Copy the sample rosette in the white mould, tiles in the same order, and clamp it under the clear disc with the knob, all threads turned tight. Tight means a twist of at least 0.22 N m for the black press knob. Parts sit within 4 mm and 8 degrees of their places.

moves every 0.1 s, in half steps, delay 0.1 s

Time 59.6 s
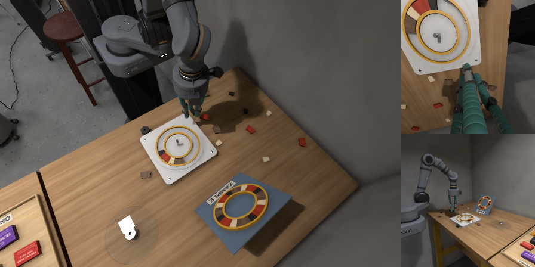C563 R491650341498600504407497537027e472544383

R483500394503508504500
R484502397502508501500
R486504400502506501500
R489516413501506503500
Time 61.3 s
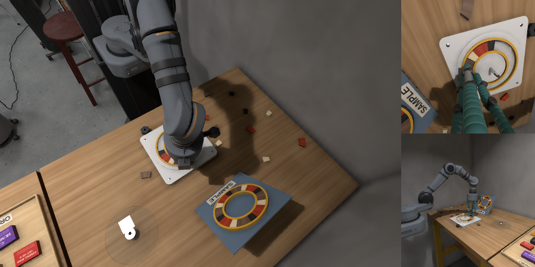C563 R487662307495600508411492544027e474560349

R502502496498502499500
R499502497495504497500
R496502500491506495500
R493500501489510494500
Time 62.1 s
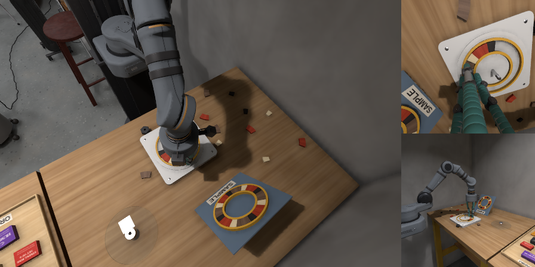C563 R486663306499600501414499552027e472557353

hold
hold
R500500500500500500514
R500500500500500500507
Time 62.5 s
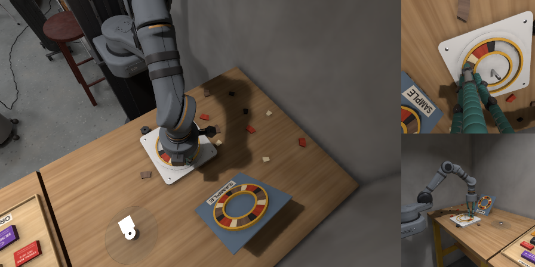C563 R486663306499600501414499552031e472557353

hold
hold
R503494499498498499500
R507484499498496499500
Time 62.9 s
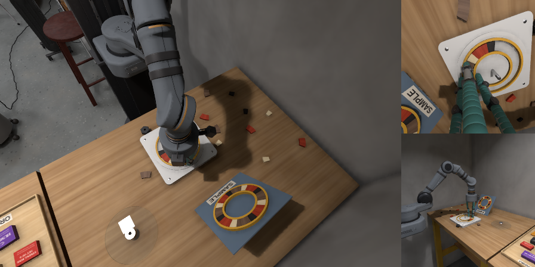C563 R486662306500600501414499551034e472557353

R525480504499486497478
R553488507497472494500
R578496511493460492500
R595500513491452491500
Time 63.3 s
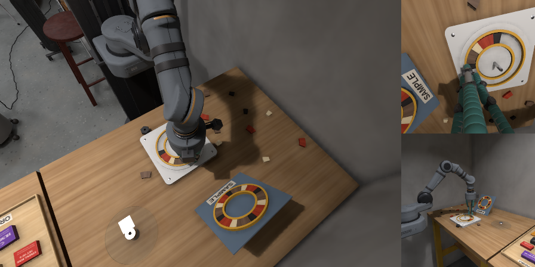C563 R496660308504600498406504534015e475556356

R605500514490446488500
R606502512489444490500
R605502514487444491500
R609500516485444490500
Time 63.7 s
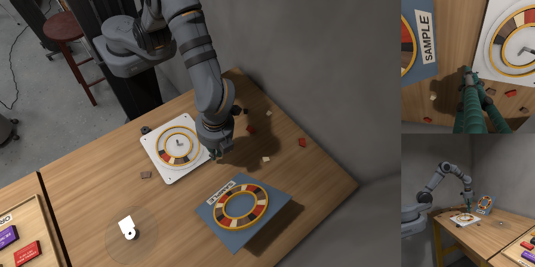C563 R519660311512599493401511492012e484557360

R607498515485446490500
R608498513484446492500
R608500513483446493500
R608502513481446493500
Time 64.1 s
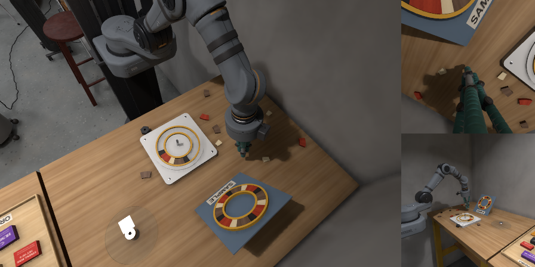C563 R543660314521597489414513451012e493561362

R606500512480448492500
R605498514479448493500
R607498515476446494500
R607498515476448494500
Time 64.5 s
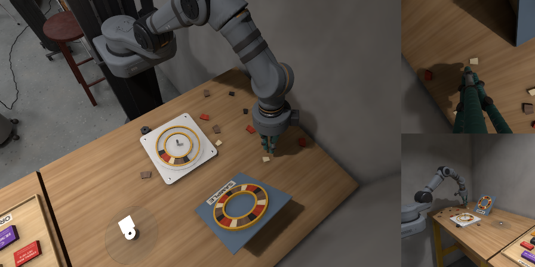C563 R566660318530594484441505419012e503567364

R606498512475450496500
R603498511473450495500
R598498510475454496500
R586498509477460497500
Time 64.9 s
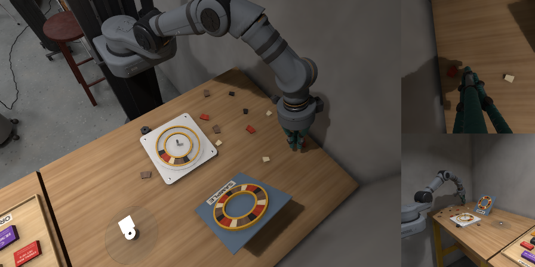C563 R589659321538590480475489404012e513576367

R571502507479466498500
R553508503483474498500
R534512500488482498500
R515516497492490498500
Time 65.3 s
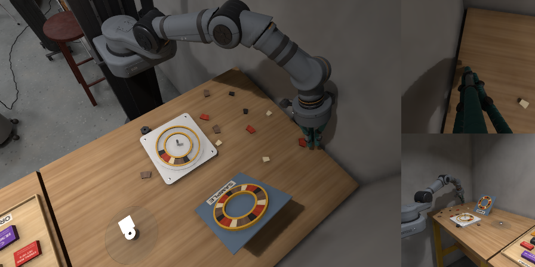C563 R601661323543587477495477403012e518585368

R504512497496494498500
R498506499498498499500
hold
R500500500
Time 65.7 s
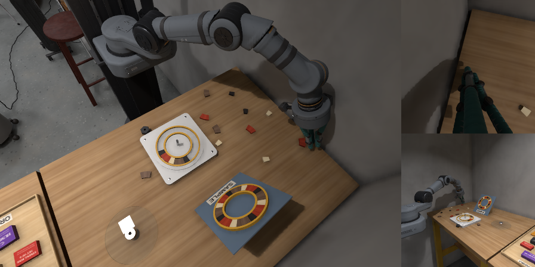C563 R601663322544587476497475403012e518585368

hold
R501506498
R501514498
R501518498
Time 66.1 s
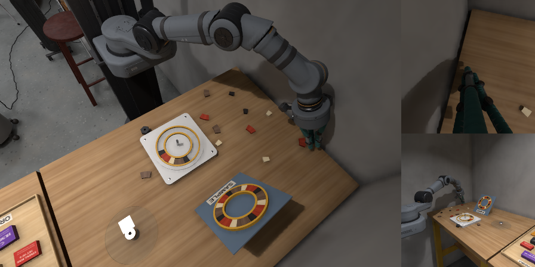C563 R601664322544587476497475403012e519586367

R498518499
R495514502502500501500
R488508505503500504500
R481502510503500506500
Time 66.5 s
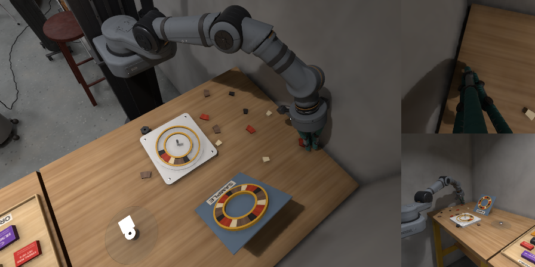C563 R600667323543587477497476403012e519586367

R475500514504500509500
R471500517506500510500
R466502518505500512500
R463502519507500513500
